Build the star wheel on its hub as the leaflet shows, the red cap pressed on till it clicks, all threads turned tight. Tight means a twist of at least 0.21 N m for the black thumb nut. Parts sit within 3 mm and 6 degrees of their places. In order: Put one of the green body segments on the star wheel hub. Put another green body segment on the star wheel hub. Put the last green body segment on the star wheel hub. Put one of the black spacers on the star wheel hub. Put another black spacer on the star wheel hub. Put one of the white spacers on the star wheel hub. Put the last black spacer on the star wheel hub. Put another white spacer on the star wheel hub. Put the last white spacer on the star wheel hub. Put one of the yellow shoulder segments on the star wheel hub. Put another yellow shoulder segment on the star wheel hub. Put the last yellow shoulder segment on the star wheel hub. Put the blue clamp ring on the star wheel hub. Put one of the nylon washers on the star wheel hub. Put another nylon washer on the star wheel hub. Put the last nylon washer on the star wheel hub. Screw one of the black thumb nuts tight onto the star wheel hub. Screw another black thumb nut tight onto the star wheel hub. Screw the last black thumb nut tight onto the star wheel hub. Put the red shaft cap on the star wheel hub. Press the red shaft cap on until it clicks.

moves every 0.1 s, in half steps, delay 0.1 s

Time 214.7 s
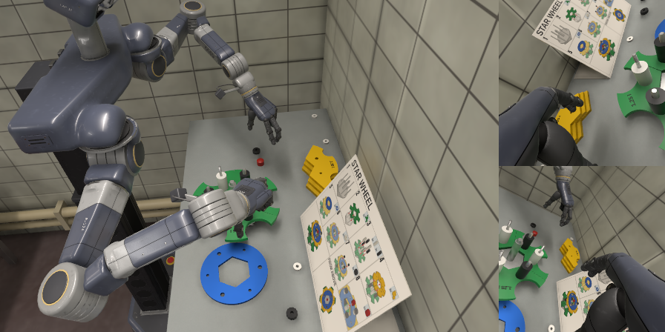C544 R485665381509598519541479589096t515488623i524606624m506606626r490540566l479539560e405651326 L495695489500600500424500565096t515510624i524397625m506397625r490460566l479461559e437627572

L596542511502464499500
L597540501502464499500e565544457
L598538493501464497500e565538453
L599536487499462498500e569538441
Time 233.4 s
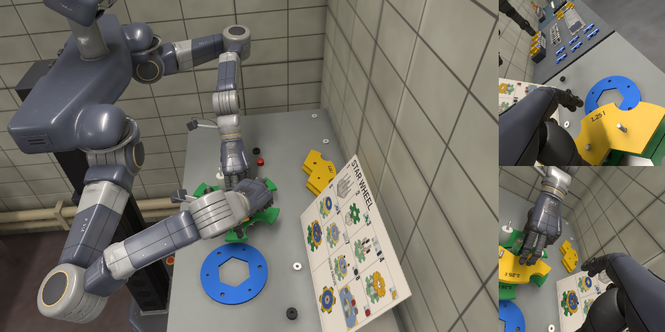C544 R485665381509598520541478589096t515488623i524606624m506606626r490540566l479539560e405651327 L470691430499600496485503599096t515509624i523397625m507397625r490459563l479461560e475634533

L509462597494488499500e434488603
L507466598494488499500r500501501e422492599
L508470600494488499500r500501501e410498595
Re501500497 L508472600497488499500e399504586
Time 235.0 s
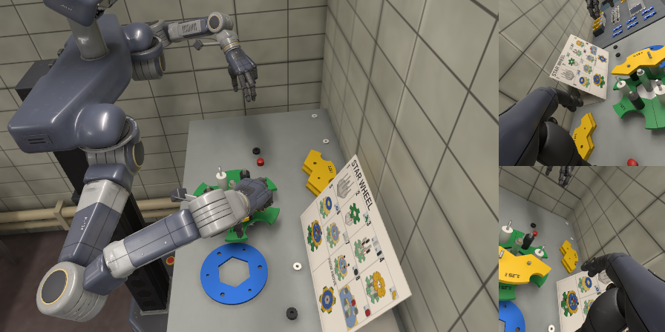C544 R485665381509598519541479589096t515488623i524606624m506606626r490540566l479539560e405651326 L479667510510598482451520585096t515509624i524397625m507397625r490460566l479461560e399642578

L500498507
hold
hold
hold
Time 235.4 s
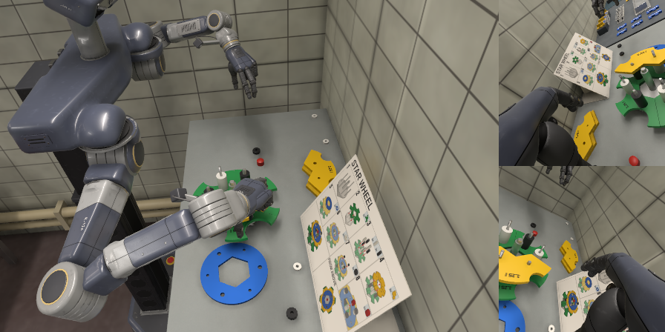C544 R485665381509598520541479589096t515488623i524606624m506606626r490540566l479539560e405651326 L479666512510598482450521584096t515509624i524397625m507397625r490460566l479461560e397643577

hold
hold
L496500498
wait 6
B500500505
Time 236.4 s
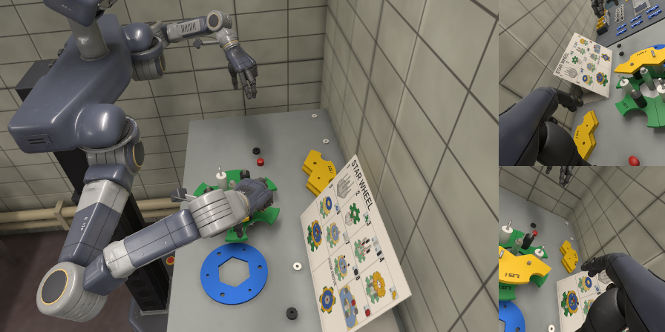C544 R485665381509598519541479589096t515488623i524606624m506606626r490540566l479539560e405651326 L479666511510598482450521584096t515509624i524397625m507397625r490460566l479461560e397643577

B500500518
B500500536
B500500551
B500500558
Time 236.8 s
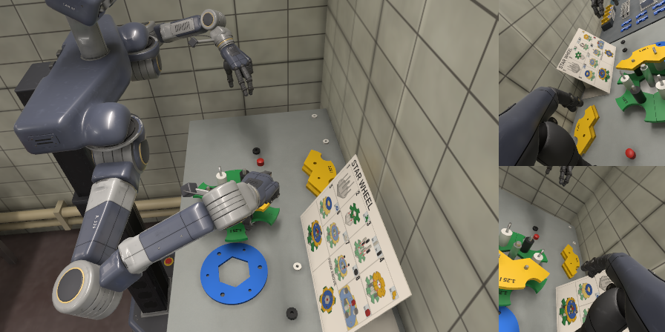C544 R490665388507598520534478591096t515488623i524606624m506606626r490540566l479539560e412651328 L474666517511598483444521580096t515509624i524397625m507397625r490460566l479461560e390643578

B500500558
B500500550
B500500536
B500500517
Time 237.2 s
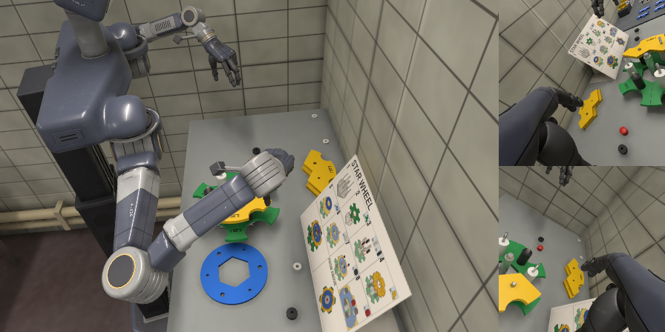C544 R499665406504598521519479596096t515488623i524606624m506606626r490540566l479539560e433651333 L462666531514598485431521570096t515509624i524397625m507397625r490460566l479461560e368643576

hold
hold
B500500501
hold
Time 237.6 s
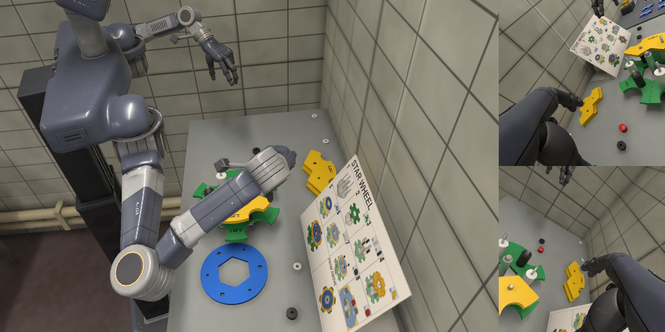C544 R500665407504598521517479596096t515488623i524606624m506606626r490540566l479539560e436651335 L461666532514598485430521568096t515509624i524397625m507397625r490460566l479461560e365643575

hold
hold
hold
hold
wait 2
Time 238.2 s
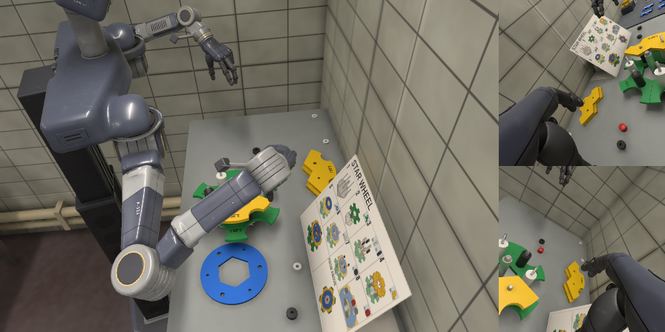C544 R500665408504598521517479596096t515488623i524606624m506606626r490540566l479539560e436651335 L460666532514598485430521568096t515509624i524397625m507397625r490460566l479461560e364643575

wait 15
R508512516498514501500t500503501i500497501m500498499
R519524536496528501500
R529536555494534502500
R537544567494536502500e538486504
